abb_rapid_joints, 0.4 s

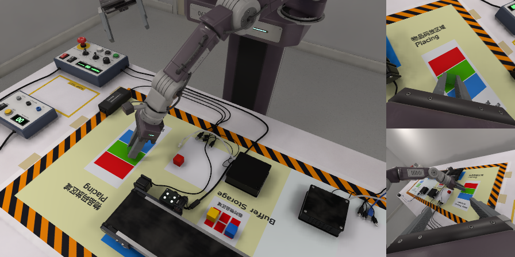R joints 54 36 125 62 66 41, 374 -263 1015, 50 68 -53, 64 -71 -29, 110. L joints -22 89 40 24 27 138, 617 -90 780, 34 -34 -88, -71 -71 0, 24. Torso joints 702. Camera 992 347 1456, -59 -35 -73, -52 85 1
T_ROB_R: MoveAbsJ [54.4,35.9,124.6,62.5,65.5,40.5], vmax, fine, tool0;
T_ROB_R: g_MoveTo 110.0;
T_ROB_L: MoveAbsJ [-21.8,88.9,39.5,24.4,27.2,137.5], vmax, fine, tool0;
T_ROB_L: g_MoveTo 23.8;
Set_torso [701.5];

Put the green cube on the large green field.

T_ROB_R: MoveAbsJ [54.4,36.0,124.5,62.4,65.6,40.5], vmax, fine, tool0;
T_ROB_L: MoveAbsJ [-21.8,91.1,37.4,25.0,26.5,136.7], vmax, fine, tool0;
T_ROB_L: g_MoveTo 45.8;
